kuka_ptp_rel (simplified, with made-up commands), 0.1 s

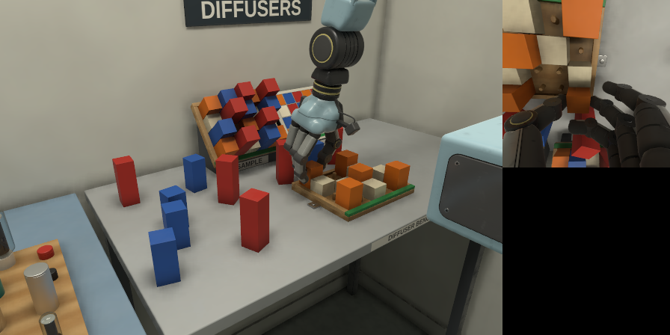R joints 14 42 8 124 -11 4 -88, 627 -46 934, 19 5 -98, -2 100 5, 35, tips 0 -44 176, 30 37 178, 0 14 180, -30 -17 149. Torso joints 655. Base. Camera 22 512 1286, 77 -50 -40, -55 -83 -2

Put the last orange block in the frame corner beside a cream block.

GRIP(19.6)
SET_thumb({thumb_x 0.0, thumb_y -8.3, thumb_z 0.6})
SET_middle({middle_x 0.0, middle_y 9.5, middle_z 2.0})
